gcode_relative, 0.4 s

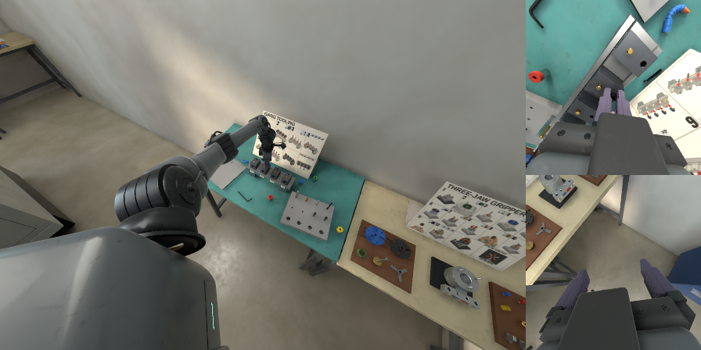R 531 -294 1105, 61 -11 -79, -4 -99 11, 94. L 357 693 980, 0 0 -100, 28 96 0, 12. Base. Head 76 56. Camera 177 69 1800, 14 55 -83, 97 -24 0

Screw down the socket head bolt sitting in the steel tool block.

T2 G91 G1 X-1.1 Y-0.5 Z-0.1 A0.0 B0.0 C-2.5 S26.7
